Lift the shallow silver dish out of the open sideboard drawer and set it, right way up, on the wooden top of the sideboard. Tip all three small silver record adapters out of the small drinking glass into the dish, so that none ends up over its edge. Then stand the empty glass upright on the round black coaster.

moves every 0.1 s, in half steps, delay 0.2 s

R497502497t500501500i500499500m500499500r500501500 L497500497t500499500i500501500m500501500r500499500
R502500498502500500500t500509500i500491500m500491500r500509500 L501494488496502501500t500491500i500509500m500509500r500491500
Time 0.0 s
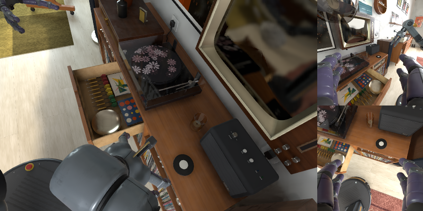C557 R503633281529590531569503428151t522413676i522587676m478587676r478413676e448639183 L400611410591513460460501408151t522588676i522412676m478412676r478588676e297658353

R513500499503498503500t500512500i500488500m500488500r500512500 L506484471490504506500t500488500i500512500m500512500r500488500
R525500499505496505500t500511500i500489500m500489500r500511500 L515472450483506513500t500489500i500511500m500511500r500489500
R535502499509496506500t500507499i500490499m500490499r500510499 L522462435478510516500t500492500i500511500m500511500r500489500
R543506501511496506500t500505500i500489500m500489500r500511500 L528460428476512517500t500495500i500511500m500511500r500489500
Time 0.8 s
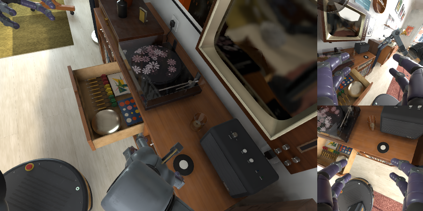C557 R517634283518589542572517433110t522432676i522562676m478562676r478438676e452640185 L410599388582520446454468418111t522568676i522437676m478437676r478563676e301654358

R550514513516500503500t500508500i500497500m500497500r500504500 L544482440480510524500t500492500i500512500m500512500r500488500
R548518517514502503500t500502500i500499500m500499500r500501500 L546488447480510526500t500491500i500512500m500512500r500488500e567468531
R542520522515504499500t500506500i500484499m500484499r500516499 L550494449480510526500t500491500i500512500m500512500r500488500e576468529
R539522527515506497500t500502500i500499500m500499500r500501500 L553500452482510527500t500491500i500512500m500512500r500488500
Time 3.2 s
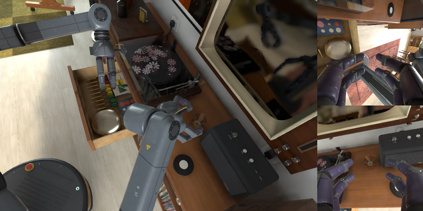C557 R548649331569562537537514408089t522446676i522554676m478554676r478445676e475645206 L465660370513575435527434429028t522524676i522476676m478476676r478524676e356620368

R519478545491516496500 L456582531528492504500
R518478539491514496500 L450578530526492502500
R517478534492512498500e564406553 L445576529526492502500
R512480529494508499500e554394543 L450564524524492501500
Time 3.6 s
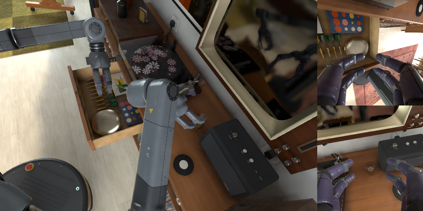C557 R553645341576561523525505403089t522446676i522554676m478554676r478445676e493633219 L457679378512587453534452419028t522524676i522476676m478476676r478524676e347626370

R512482519494506499500e538404533 L459548518518494500500
R509490506496504501500e520440521 L473528511511496498500
Re507478508
L497502497
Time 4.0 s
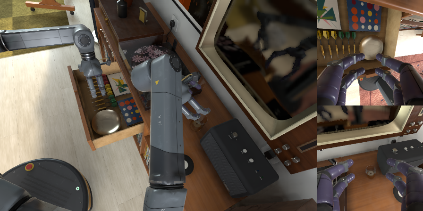C557 R557641346578561514518500402089t522446676i522554676m478554676r478445676e505611229 L447692384514594468539465415028t522524676i522476676m478476676r478524676e333630373

R498500498
R497500497
hold
hold
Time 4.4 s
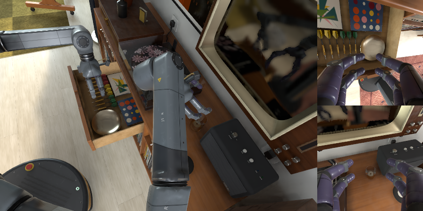C557 R557641346577562514518500402089t522446676i522554676m478554676r478445676e506607230 L447693384514594469539466415028t522524676i522476676m478476676r478524676e331631373

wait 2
R495498495 L497502497
L495502497
R495500495
L496500499
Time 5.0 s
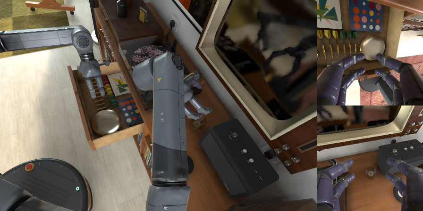C557 R557641346577562514519500402089t522446676i522554676m478554676r478445676e506608230 L447693384514594469539466415028t522524676i522476676m478476676r478524676e331631373

hold
hold
R497508495e500514502 L498508500e537502492
R497520495e500526502 L498522500e537516492
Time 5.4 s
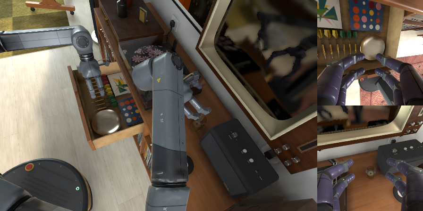C557 R557641346577562514519500402089t522446676i522554676m478554676r478445676e506608229 L447693384514594469539466415028t522524676i522476676m478476676r478524676e331631373

R497536497e502538502 L496538499e536528494
R497546497e500544502 L496546499e536536494
R497548497e500546502 L498548500e537536492
R497542497e500544502 L498542498e536532494
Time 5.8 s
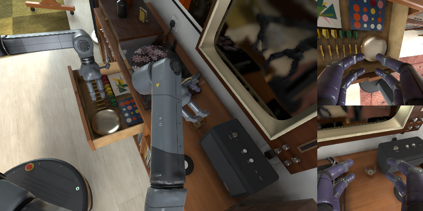C557 R556647346577562514519500402089t522446676i522554676m478554676r478445676e506612229 L446699384514594469539466415028t522524676i522476676m478476676r478524676e331636373

R497538495e500542502 L497538497e534532495
R497538495e500544502 L496542499e534534493
R497536497e500542502 L496538499e534532493
R498536498e502540502 L498536498e534530493
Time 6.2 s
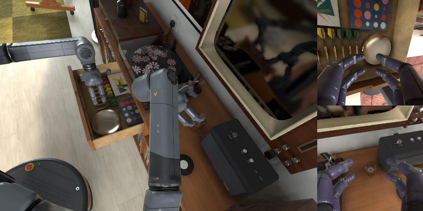C557 R556657346577562514519500402089t522446676i522554676m478554676r478445676e506621229 L447709384514594469539466415028t522524676i522476676m478476676r478524676e332645373

R499534496e500540502 L498536498e534530495
R497534495e500542502 L496536499e534532495
R497536497e500542502 L496536499e532532495
R497538497e500542502 L498538500e532532495
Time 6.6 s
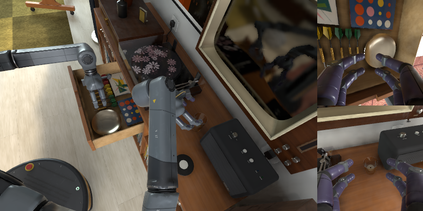C557 R557665346577562514519500402089t522446676i522554676m478554676r478445676e506630229 L447717384514594469539466415028t522524676i522476676m478476676r478524676e332653373

R497530495e502542502 L498532500e532532495
R497516495e502532502 L498518498e531522497
Re501512504
L496500499
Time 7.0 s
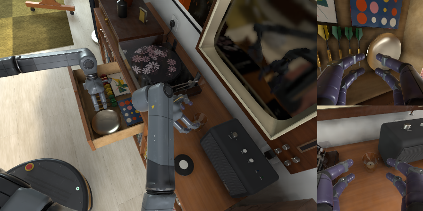C557 R557673346577562514518500402089t522446676i522554676m478554676r478445676e506638229 L447725384514594469539466415028t522524676i522476676m478476676r478524676e332662373

hold
hold
hold
R509516498t500501500i500499500m500499500r500502500 L501512496
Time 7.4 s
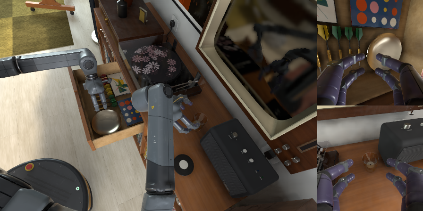C557 R556672346577562514519500402089t522446676i522554676m478554676r478445676e506639229 L447724384514594469539466415028t522524676i522476676m478476676r478524676e332663373

R520532500t500508499i500488499m500488499r500512499 L504524493
R533548501t500503500i500497500m500497500r500504500 L508534490
R538554502t500509499i500488499m500488499r500512499e496530509 L510538490
R536554502t500498500i500503500m500503500r500497500 L506536491
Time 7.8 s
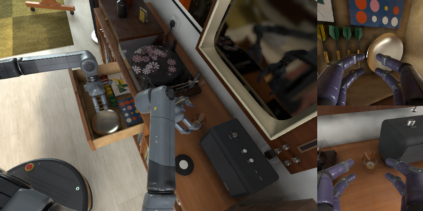C557 R561679347577562514518499402077t522451675i522548676m478548676r478453675e506640230 L448729383514594469539465415028t522524676i522476676m478476676r478524676e333664372

R532552503 L504532491
R524544501r500494501 L502526492
R514532501 L501518494
R506516499 L499510496
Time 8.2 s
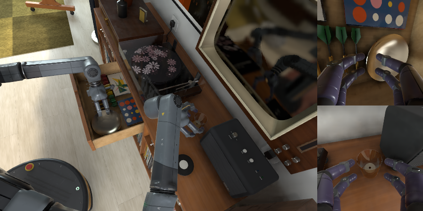C557 R569689348577562514518499402080t522450675i522549676m478549676r478451675e505644231 L450736381514594468539466415028t522524676i522476676m478476676r478524676e335666370

hold
L496504499500500500500i500496501
hold
Li500495502
Rt500505500i500496500m500496500r500504500 Lt500495499i500501501m500504500r500496500
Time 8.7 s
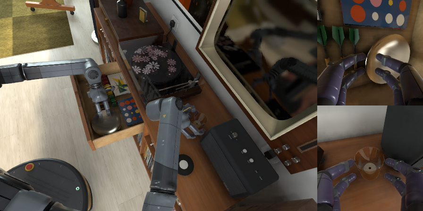C557 R570693348577562514519500402082t522449675i522550676m478550676r478449676e505646232 L450737380514594469539466414026t522524676i522479675m478476676r478524676e336666370

Rt500512500i500488500m500488500r500512500 Lt500494500i500503501
R500500498t500512500i500488500m500488500r500512500 L496504499i500504500m500504500r500496500
Rt500512500i500488500m500488500r500512500 L497502497t500496500i500504500m500504500r500496500
R501498496t500501500i500499500m500499500r500502500 Lt500495500i500504500m500504500r500496500
Rt500512497i500482496m500483496r500517495 L499500496t500495500i500504500m500504500r500496500
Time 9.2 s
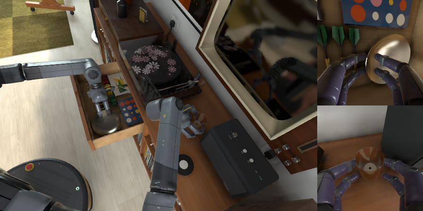C557 R570693348577562514519500402063t522459676i522541676m478541676r478458676e505647232 L450737380514594469539466414018t522519676i522482676m478480676r478520676e336666370

Rt500524493i500464488m500467489r500533488 Lt500495500i500504500m500504500r500495500
Rt500534488i500452481m500457482r500543482 Lt500495500i500499500m500504500r500496500
R498496498m500463484r500537485 L498498498t500495500i500499500m500504500r500495500
Lt500495500m500505500r500495500
